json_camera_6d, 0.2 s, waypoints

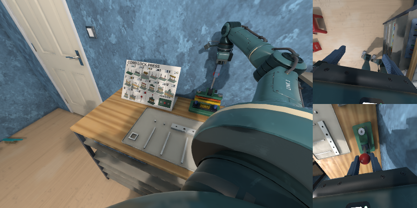R 337 -171 643, 1 79 62, 38 -57 73, 31. L -448 244 143, -14 71 69, 62 -48 62, 110. Base. Head -42 38. Camera 1356, 0 -79 -62
{"right": {"position": [0.337, -0.171, 0.643], "rotation": [-0.925, -0.230, 0.303, 0.380, -0.572, 0.727], "gripper": 0.031}, "left": {"position": [-0.448, 0.244, 0.143], "rotation": [-0.774, -0.512, 0.373, 0.619, -0.484, 0.618], "gripper": 0.110}, "base": [0.000, 0.000, 0.000], "head": [-0.734, 0.666]}

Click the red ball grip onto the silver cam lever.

{"right": {"position": [0.337, -0.161, 0.651], "rotation": [-0.925, -0.238, 0.297, 0.381, -0.569, 0.729], "gripper": 0.000}, "left": {"position": [-0.448, 0.244, 0.143], "rotation": [-0.774, -0.512, 0.373, 0.619, -0.484, 0.618], "gripper": 0.110}, "base": [0.000, 0.000, 0.001], "head": [-0.732, 0.666]}
